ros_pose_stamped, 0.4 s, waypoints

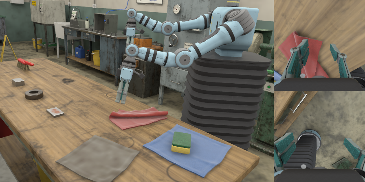R 553 -212 208, 0 0 -100, 0 -100 0, 120. L 555 276 66, 16 18 -97, 0 -98 -18, 57. Camera 462 1321 484, 2 -94 -34, -100 -4 5
right_pose: {position: {x: 0.5526, y: -0.2125, z: 0.2079}, orientation: {x: -1.000, y: 0.000, z: 0.000, w: 0.000}}
right_gripper: {position: 0.1200}
left_pose: {position: {x: 0.5551, y: 0.2763, z: 0.0659}, orientation: {x: -0.993, y: 0.006, z: -0.080, w: 0.092}}
left_gripper: {position: 0.0570}

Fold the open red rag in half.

right_pose: {position: {x: 0.5527, y: -0.2119, z: 0.2080}, orientation: {x: -1.000, y: 0.000, z: 0.001, w: 0.000}}
left_pose: {position: {x: 0.5506, y: 0.2889, z: 0.0235}, orientation: {x: -0.993, y: 0.007, z: -0.074, w: 0.091}}
left_gripper: {position: 0.0390}
